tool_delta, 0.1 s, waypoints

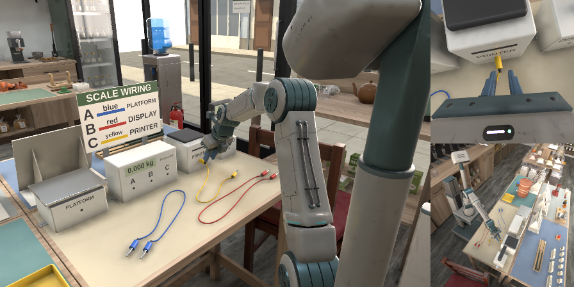R -23 497 1074, -31 86 39, 78 0 63, 24. Base. Camera 568, 0 38 93, 100 0 0

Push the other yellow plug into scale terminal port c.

R485502481488500521500 B500500500
